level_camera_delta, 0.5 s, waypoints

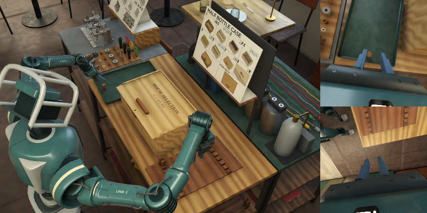R 137 1098 797, 0 100 0, 87 0 50, 24. L -356 1362 1571, 51 83 23, 42 -1 -91, 38. Base. Camera 1483, 0 72 70, 100 0 0

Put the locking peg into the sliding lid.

R500500500 L492525506501493499500 B500500500
